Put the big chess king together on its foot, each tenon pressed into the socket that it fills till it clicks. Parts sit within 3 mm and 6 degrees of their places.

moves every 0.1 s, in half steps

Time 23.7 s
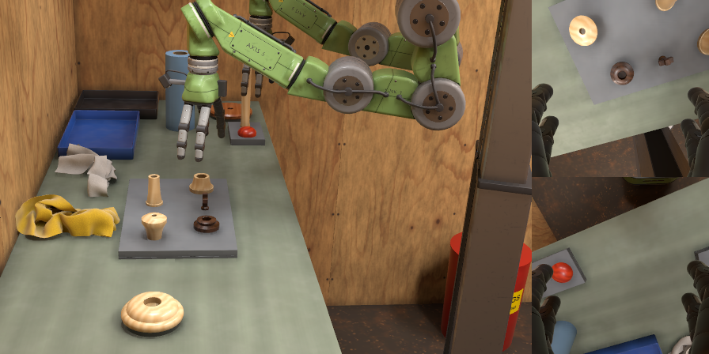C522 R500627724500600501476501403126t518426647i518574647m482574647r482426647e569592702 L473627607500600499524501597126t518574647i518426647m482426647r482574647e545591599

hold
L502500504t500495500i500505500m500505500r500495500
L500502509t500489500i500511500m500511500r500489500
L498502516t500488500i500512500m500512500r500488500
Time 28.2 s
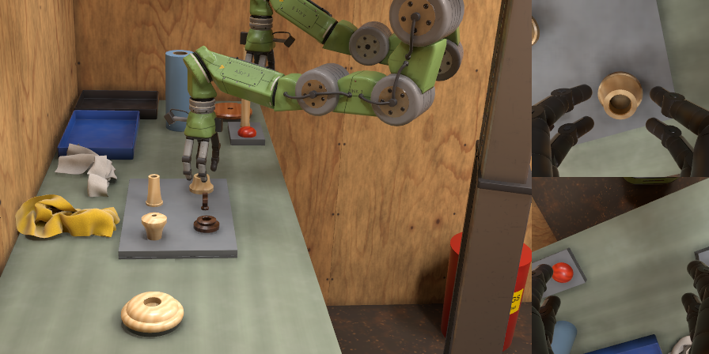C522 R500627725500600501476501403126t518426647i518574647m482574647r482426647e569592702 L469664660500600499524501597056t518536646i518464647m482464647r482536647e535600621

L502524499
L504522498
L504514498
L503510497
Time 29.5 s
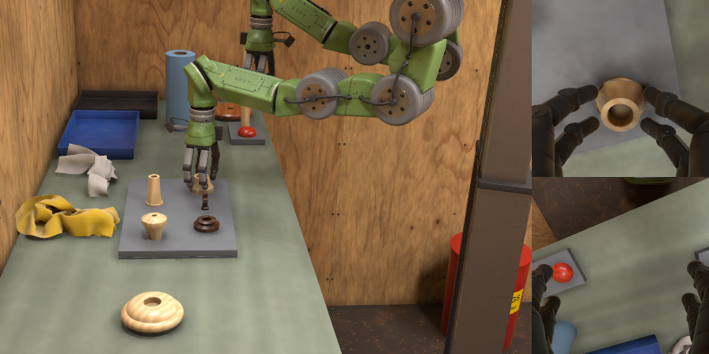C522 R500627725500600501476501403126t518426647i518574647m482574647r482426647e569592702 L469669660500600499524501597041t518528647i518471647m482471647r482529647e535602621

Lt500495500i500506500m500506500r500494500
Lt500495500i500506500m500506500r500494500
Lt500495500i500506500m500506500r500494500
Lt500495500i500506500m500506500r500494500
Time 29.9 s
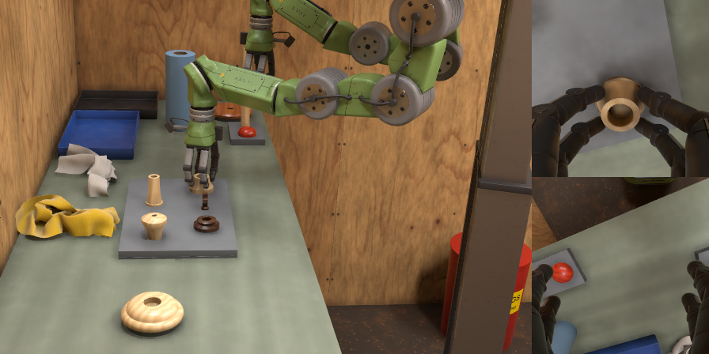C522 R500627725500600501476501403126t518426647i518574647m482574647r482426647e569592702 L469669660500600499524501597028t518522646i518478647m482478647r482522647e535602621

Lt500495500i500506500m500506500r500494500
Lt500499500i500502499m500502499r500498499
Lt500491496i500514494m500514494r500486494
Lt500483492i500527487m500526487r500474487
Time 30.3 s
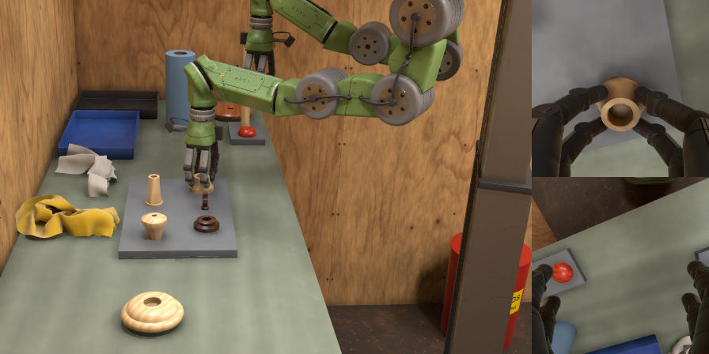C522 R500627725500600501476501403126t518426647i518574647m482574647r482426647e569592702 L469669660500600499524501597024t519520647i518480647m482481647r482519647e535602621

Lt500477489i500534482m500534482r500466482
hold
hold
hold
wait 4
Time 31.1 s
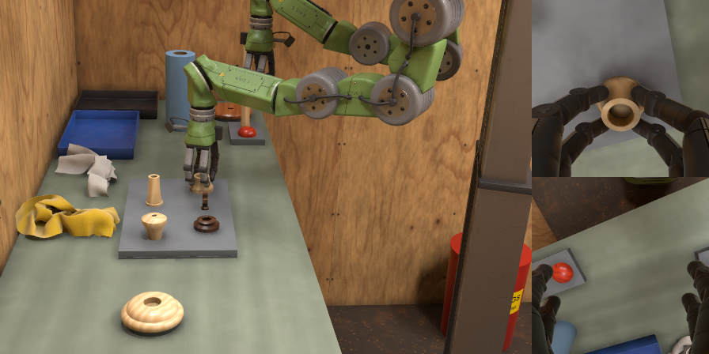C522 R500627725500600501476501403126t518426647i518574647m482574647r482426647e569592702 L469669660500600499524501597020t520517645i518481647m482482646r482519646e535602621

L502496499
L502490499
L502486499
L500482500
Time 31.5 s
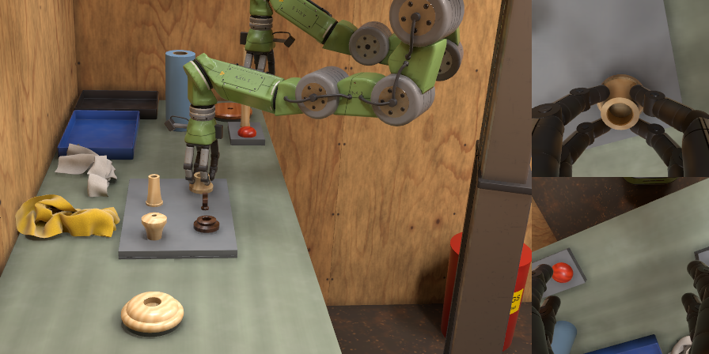C522 R500627724500600501476501403126t518426647i518574647m482574647r482426647e569592702 L469668660500600499524501597018t520516645i518482646m482484646r482518646e535602621

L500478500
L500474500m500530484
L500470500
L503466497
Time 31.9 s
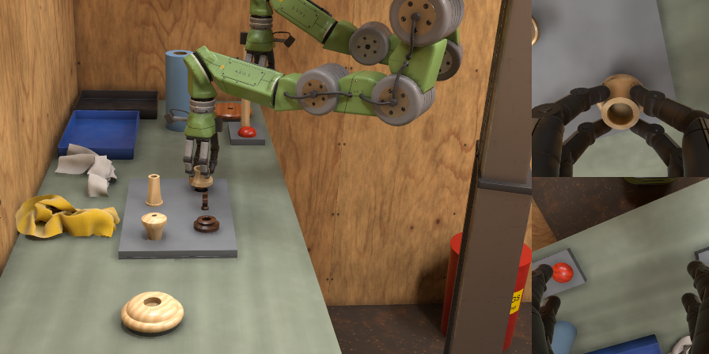C522 R500627725500600501476501403126t518426647i518574647m482574647r482426647e569592702 L469663660500600499524501597018t520516645i518482646m482485646r482517646e535600621

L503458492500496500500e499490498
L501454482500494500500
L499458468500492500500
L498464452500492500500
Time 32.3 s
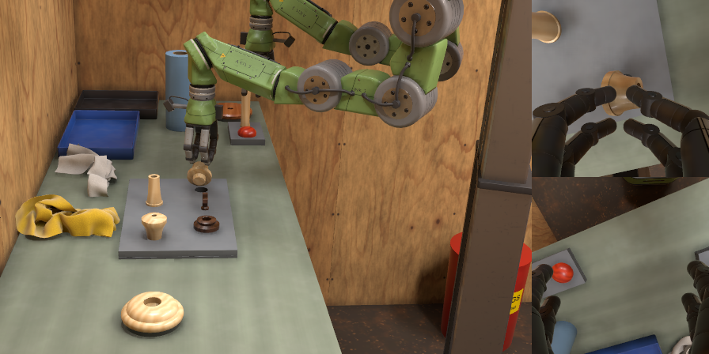C522 R500627725500600501476501403126t518426647i518574647m482574647r482426647e569592702 L469655657499600500521500598000t519507641i518497640m482495641r482505641e536597619

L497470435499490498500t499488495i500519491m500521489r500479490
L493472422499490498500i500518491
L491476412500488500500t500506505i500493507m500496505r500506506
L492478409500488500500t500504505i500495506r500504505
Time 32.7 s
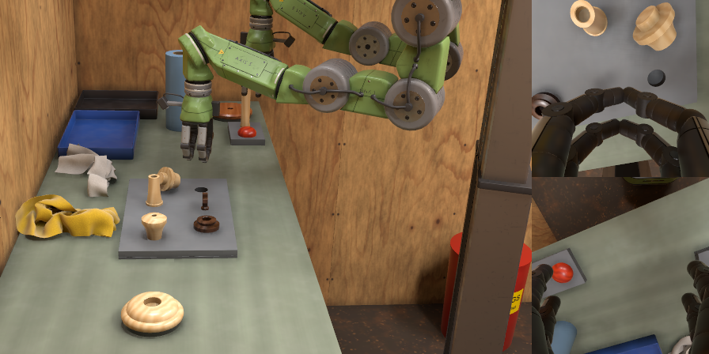C522 R500627725500600500476500403126t518426647i518574647m482574647r482426647e569592702 L467649642499600500513500599000t518508643i518497642m482494643r482505643e538596612

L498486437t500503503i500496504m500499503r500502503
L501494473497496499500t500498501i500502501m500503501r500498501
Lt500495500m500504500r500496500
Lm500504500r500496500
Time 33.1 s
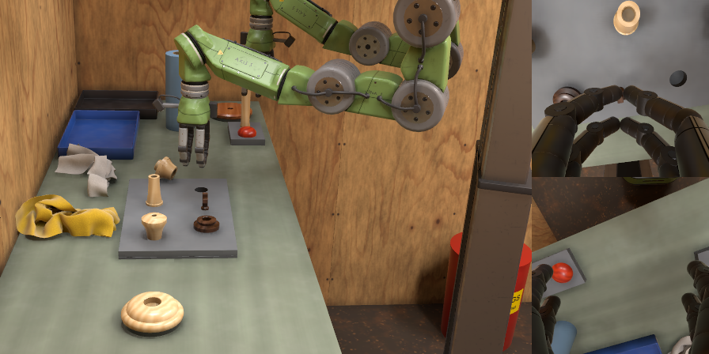C522 R500627724500600501476501403126t518426647i518574647m482574647r482426647e569592702 L467647633500600499509501600000t519509647i518494646m482493647r482507647e539595609

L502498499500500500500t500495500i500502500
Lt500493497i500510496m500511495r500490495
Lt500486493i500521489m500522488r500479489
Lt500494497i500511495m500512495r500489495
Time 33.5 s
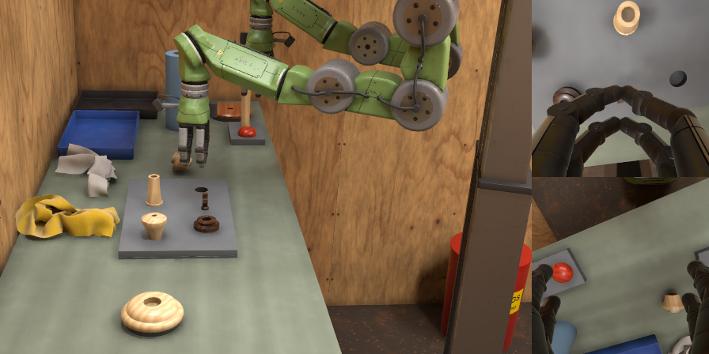C522 R500627725500600501476501403126t518426647i518574647m482574647r482426647e569592702 L467647633500600499509501600000t519506647i518495647m482494647r482506647e539595609

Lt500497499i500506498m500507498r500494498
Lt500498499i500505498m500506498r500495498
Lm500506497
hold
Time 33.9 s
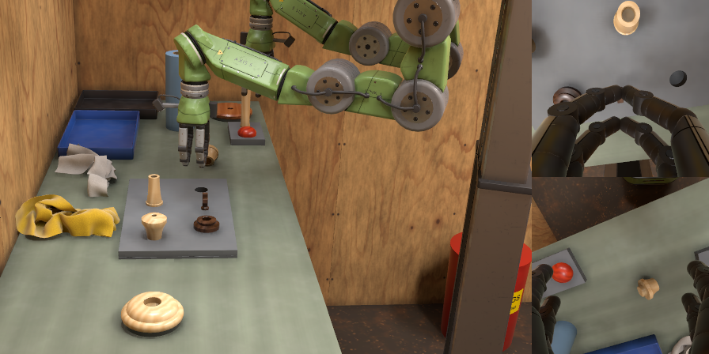C522 R500627725500600501476501403126t518426647i518574647m482574647r482426647e569592702 L467647633500600499509501600000t519507647i518495647m482494647r482506647e539595609

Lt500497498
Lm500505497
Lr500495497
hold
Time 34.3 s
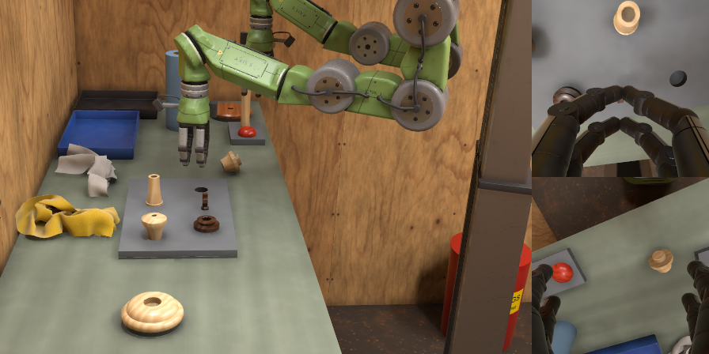C522 R500627724500600501476501403126t518426647i518574647m482574647r482426647e569592702 L467647633500600499509501600000t519508646i518495647m482494647r482506647e539595609

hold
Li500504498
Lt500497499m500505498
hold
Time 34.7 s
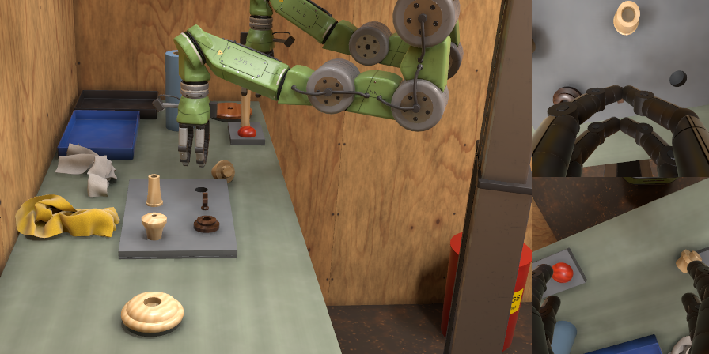C522 R500627725500600501476501403126t518426647i518574647m482574647r482426647e569592702 L467647633500600499509501600000t519508646i518495647m482494646r482506646e539595609

Lr500496498
Lt500498498
Lm500504498
hold
hold
Lt500497499
hold
hold
hold
hold
hold
Lr500496498
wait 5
Lm500503498r500497498
Li500503498
hold
Lt500498499
L503500501r500497499
L503500503500502500500t500505501i500495501m500495501r500505501
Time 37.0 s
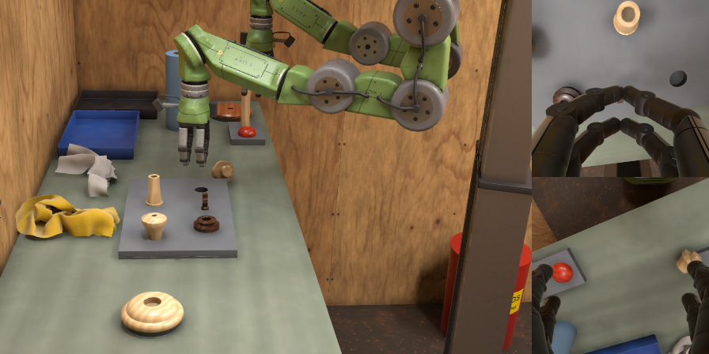C522 R500627724500600501476501403126t518426647i518574647m482574647r482426647e569592702 L467647634500600499509501600000t519508646i518495646m482494646r482507645e539595609

L505498506500504500500t500520501i500478502m500478502r500522502
L507498515499508498500t500526501i500469501m500467501r500533501
L508500523498510496500t500527500i500469500m500469500r500530500
L507500530498514496500t500516499m500481499r500518499
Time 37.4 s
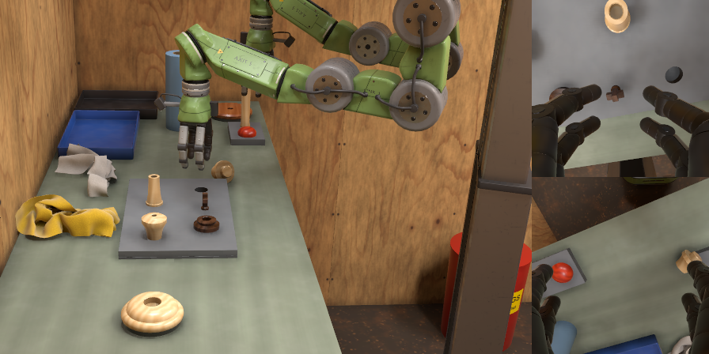C522 R500627724500600501476501403126t518426647i518574647m482574647r482426647e569592702 L467647636501600499513501599040t519529647i518474648m482471648r482529647e538594610

L510500537498516496500t500507499i500491499m500493499
L512498545498520495500r500501500
L512498551497522493500
L513500558497526493500
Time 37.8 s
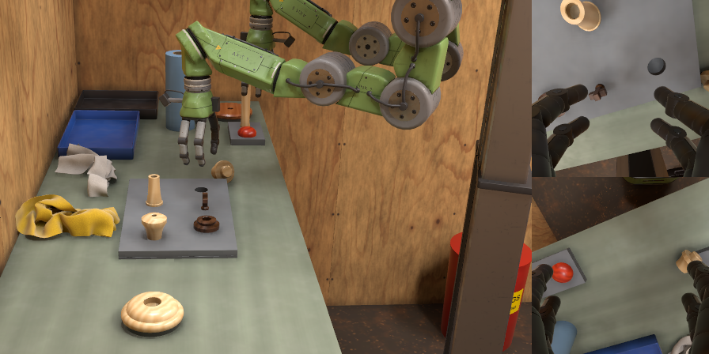C522 R500627724500600501476501403126t518426647i518574647m482574647r482426647e569592702 L469647645505600496528502596064t519540646i518460647m482460647r482541647e536592615

L515502563495528494500t500499500m500501500r500499500
L518504564495528494500i500501500
L518504564497528493500
L517506562499528492500m500501500r500499500e482494543
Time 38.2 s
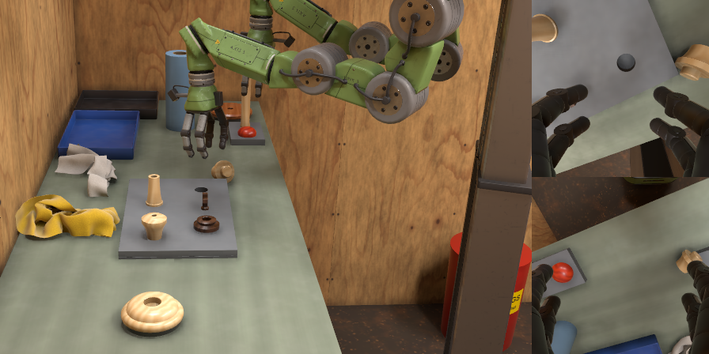C522 R500627725500600501476501403126t518426647i518574647m482574647r482426647e569592702 L472648657509599491544504590063t519540646i518460647m482460647r482540647e532589624

L517506562497530493500
L516510561497528493500
L516512561497528493500
L516518561497528493500
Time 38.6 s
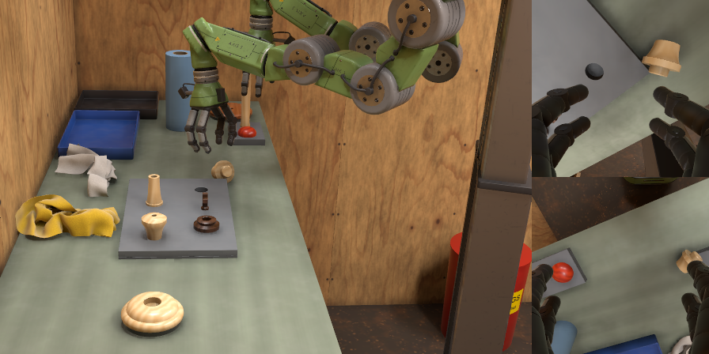C522 R500627725500600501476501403126t518426647i518574647m482574647r482426647e569592702 L475650670512598486562503578063t519539646i518461647m482460647r482540647e528587634

L516520559498528495500
L513524553498526495500
L512528545499524494500
L509530533500516496500
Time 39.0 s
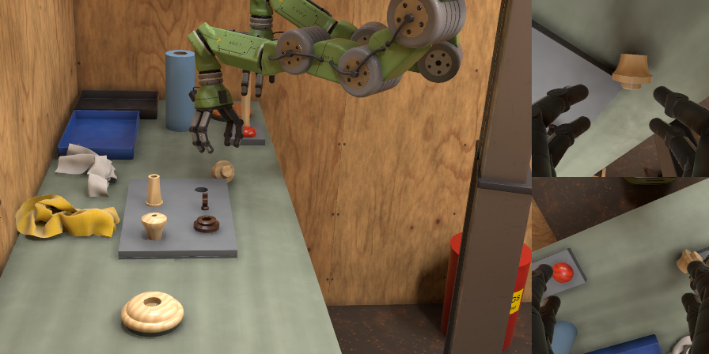C522 R500627725500600501476501403126t518426647i518574647m482574647r482426647e569592702 L478656683515597480578501563063t519539646i518461647m482461647r482539647e525585644

L506530524
L504526514
L504522505
L504516500
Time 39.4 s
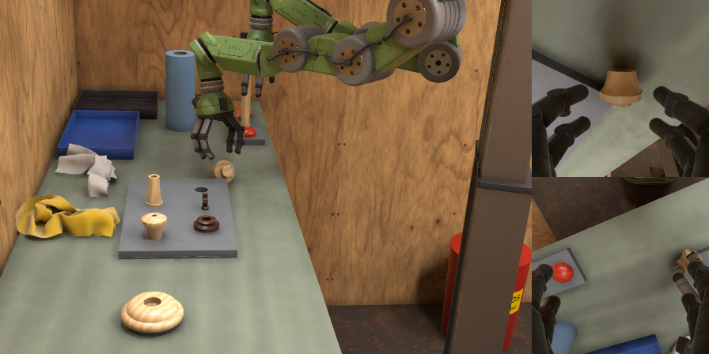C522 R500628725500600501476501403126t518426647i518574647m482574647r482426647e569592702 L478662687515597480579500561063t519539646i518461647m482461647r482539647e523585648

L504512498
L504506498501500502500
hold
hold
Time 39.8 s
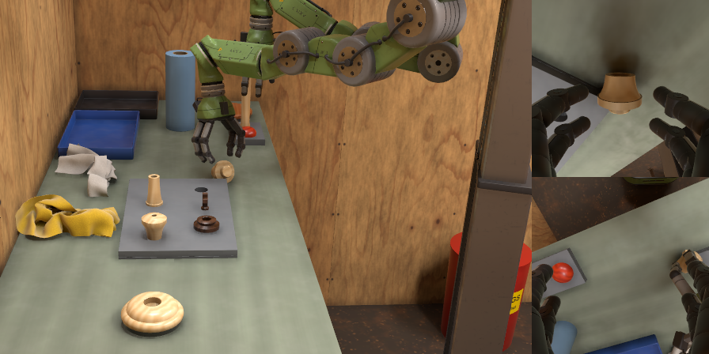C522 R500628725500600501476501403126t518426647i518574647m482574647r482426647e569592702 L479664687515597480579500561063t519539646i518461647m482461647r482539647e524587648

hold
hold
hold
L502498495
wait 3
L505500496
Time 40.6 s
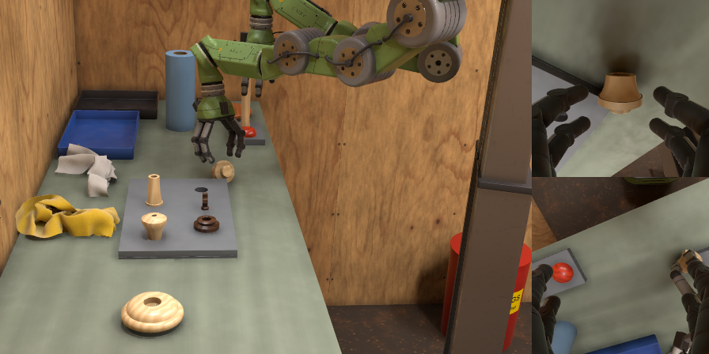C522 R500628725500600501476501403126t518426647i518574647m482574647r482426647e569592702 L479664687515597480579500561063t519539646i518461647m482461647r482539647e524587647

L505504496
L506508493
L507512490
L508518490
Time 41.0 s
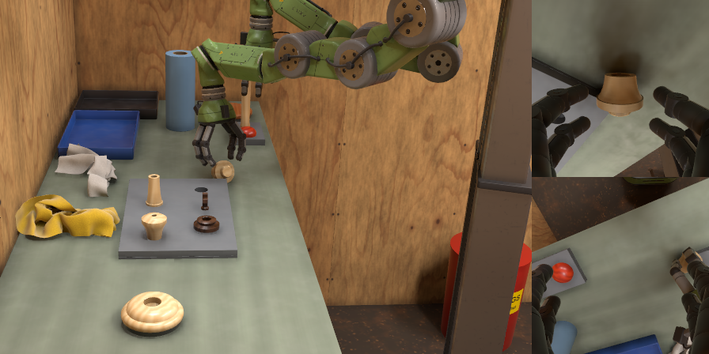C522 R500628725500600501476501403126t518426647i518574647m482574647r482426647e569592702 L479666686515597480579500561063t519539646i518461647m482461647r482539647e524588647

L508520490
L507520490
L506520493
L504518494
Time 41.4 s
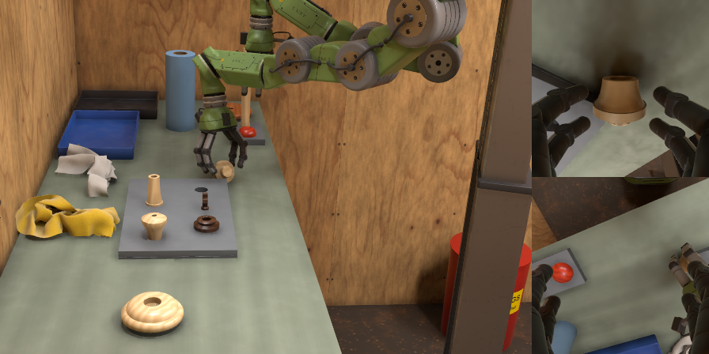C522 R500627725500600501476501403126t518426647i518574647m482574647r482426647e569592702 L480671685515597480579500561063t519539646i518461647m482461647r482539647e525591646

L506516493
L505512496
L505506496
hold
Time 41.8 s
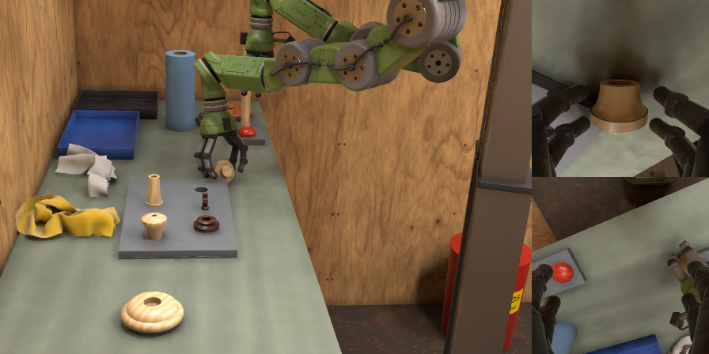C522 R500628725500600501476501403126t518426647i518574647m482574647r482426647e569592702 L481673685515597480579500561063t519539646i518461647m482461647r482539647e525592646

hold
hold
hold
L499500498t500495500i500506500m500506500r500494500
Lt500489500i500511500m500511500r500489500
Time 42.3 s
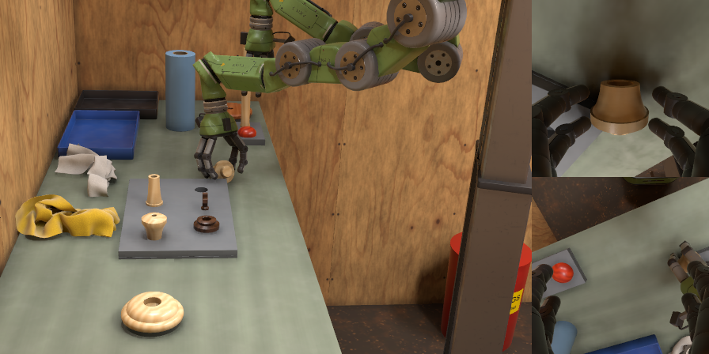C522 R500628725500600501476501403126t518426647i518574647m482574647r482426647e569592702 L480674685515597480579500561058t519537646i518463647m482463647r482537647e525592646

L499500498t500488500i500512500m500512500r500488500
Lt500488500i500512500m500512500r500488500
Lt500489500i500512500m500512500r500488500
Lt500497500i500505499m500505499r500495499
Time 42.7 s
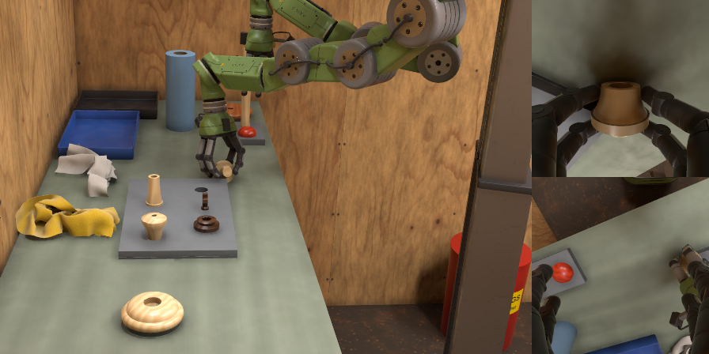C522 R500628725500600501476501403126t518426647i518574647m482574647r482426647e569592702 L480674685515597480579500561036t519526647i518474647m482477647r482523647e525592646

Lt500495498i500509497m500507497r500493497
Lt500493497i500512496m500507497r500493497
Lt500490497i500514496m500509497r500491497
Lt500489497m500507498r500492498
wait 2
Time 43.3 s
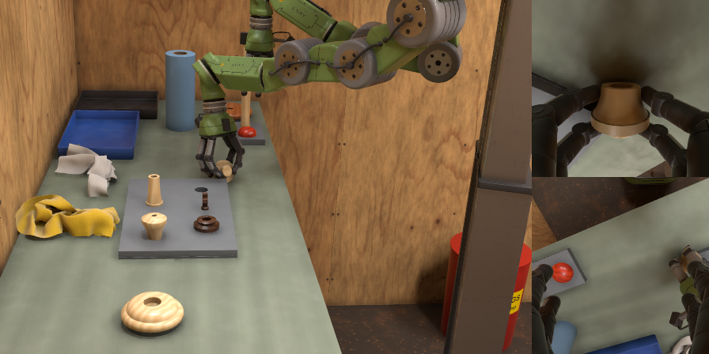C522 R500628725500600501476501403126t518426647i518574647m482574647r482426647e569592702 L480674685515597480579500561035t519525646i518475647m482480645r482521645e525592646

L503494497
L503490497
L501488497
L501486497
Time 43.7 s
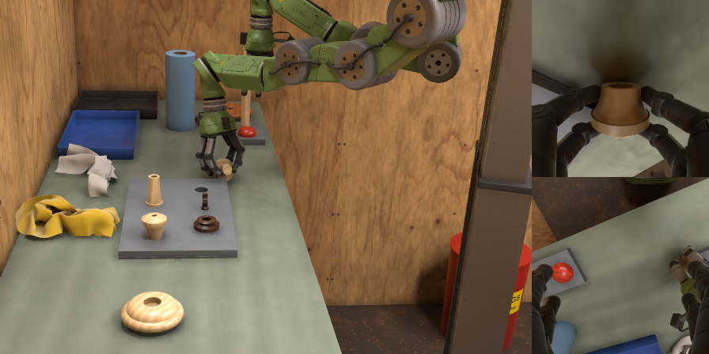C522 R500628725500600501476501403126t518426647i518574647m482574647r482426647e569592702 L480673685515597480579501561035t519525646i518475647m482480645r482521645e525591646

L503486497
L503488497
hold
hold
